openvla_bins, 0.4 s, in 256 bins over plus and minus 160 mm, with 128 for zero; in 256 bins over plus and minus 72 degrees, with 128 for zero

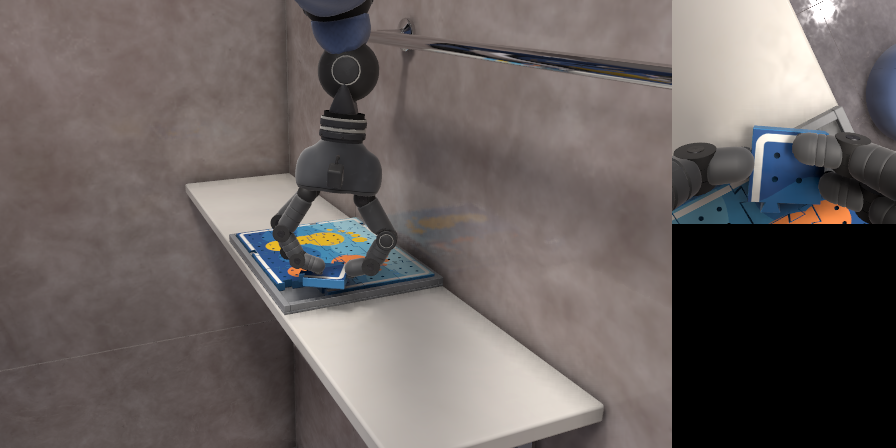R -9 64 893, -9 97 22, -99 -12 11, 35, tips 0 -32 159, 15 15 157, -15 36 162. Base. Camera 403, 0 -94 -33

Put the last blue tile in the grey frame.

108 125 132 129 183 147 33 128 128 128 128 128 128 128 128 128 128 128 128
